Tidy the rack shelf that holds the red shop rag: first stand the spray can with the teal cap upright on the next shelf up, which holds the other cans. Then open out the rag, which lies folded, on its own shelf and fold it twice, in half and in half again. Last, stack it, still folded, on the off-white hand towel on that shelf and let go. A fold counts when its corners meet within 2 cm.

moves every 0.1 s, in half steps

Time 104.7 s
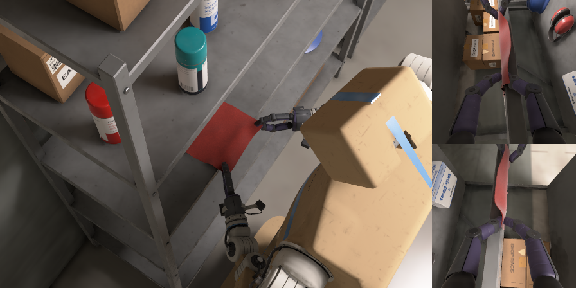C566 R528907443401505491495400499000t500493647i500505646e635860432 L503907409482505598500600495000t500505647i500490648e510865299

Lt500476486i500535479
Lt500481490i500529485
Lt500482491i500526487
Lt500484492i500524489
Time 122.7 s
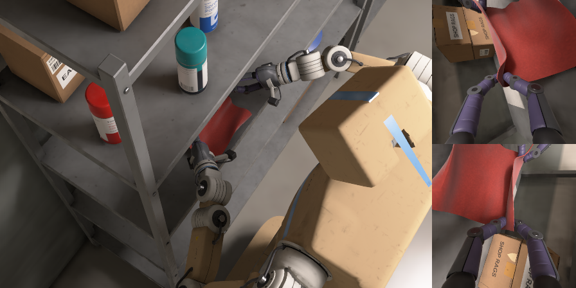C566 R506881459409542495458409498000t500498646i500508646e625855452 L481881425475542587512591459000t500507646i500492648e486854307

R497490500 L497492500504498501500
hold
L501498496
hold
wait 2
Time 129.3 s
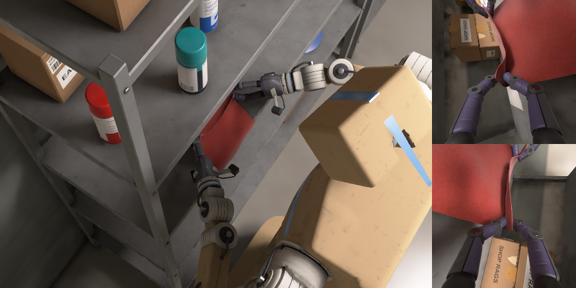C566 R506885456404529493471404498000t500498646i500509647e626858445 L482885422475528593507596473000t500507646i500492648e491857301

R464498532501508490500 L466498533491490497500
R467498529500506492500 L468498533491492497500
R481496517500504494500 L479496519
R494496506 L494496503497498500500
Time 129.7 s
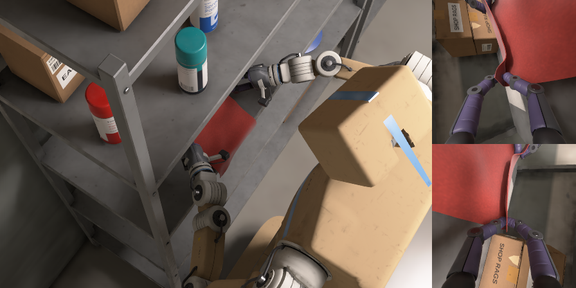C566 R499886463406534497466406499000t500498646i500509647e619859448 L475886429470534589511594468000t500506646i500492648e490856309

hold
hold
L500498497
hold
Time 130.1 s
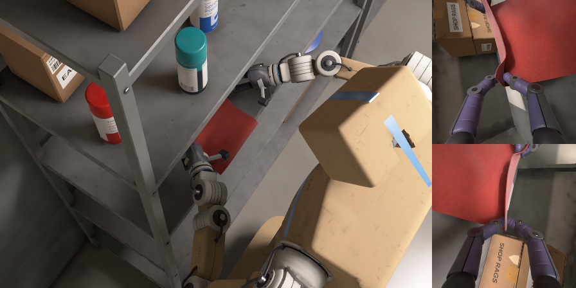C566 R499886463406534497466406499000t500498646i500509647e619859448 L475886428470534589510594468000t500506646i500492648e490856309

hold
hold
hold
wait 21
R490498505500502500500 L490498505500496500500
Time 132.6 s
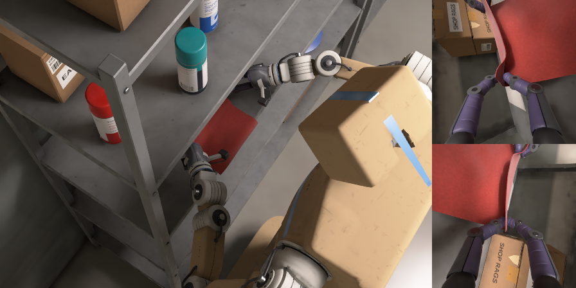C566 R499886463406534497466406499000t500498646i500509647e619859448 L475886429470534589510594468000t500506646i500492648e490856309

R478498512 L479500513500494500500
R472500515501502499500 L475500515500494500500
R472498515501504499500 L476498516500494500500
R476498513500504500500 L476498516500494500500
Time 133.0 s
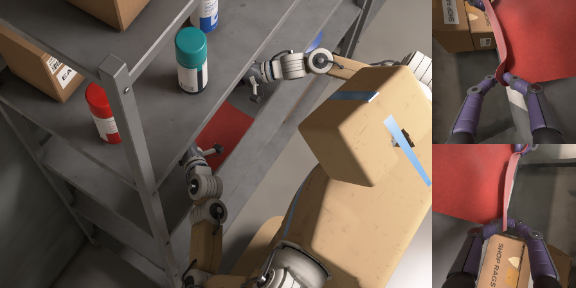C566 R494886466406534499466406499000t500498646i500509647e613859449 L471886432467534588512594468000t500506646i500492648e490855314

R478498512500504500500 L479498513500494500500
R487496507 L486498506
R497496500
hold
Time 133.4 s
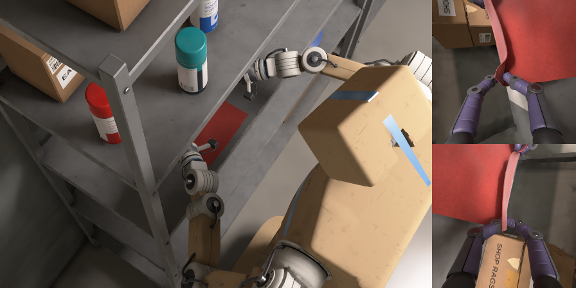C566 R490886469406534501466406500000t500498646i500509647e609859449 L467886435464534587513594468000t500506646i500492648e490855317

hold
hold
hold
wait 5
R515498487500498497500 L517498485499504499500
